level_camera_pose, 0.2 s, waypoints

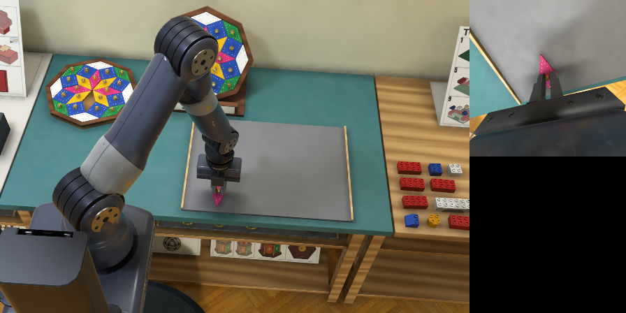R 2 1265 869, 0 100 0, 100 0 -9, 12. Base. Camera 1296, 3 79 61, 100 -4 0
R501816467500600500600500491012 B500500500

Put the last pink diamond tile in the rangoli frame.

R501816467500600500600500491000
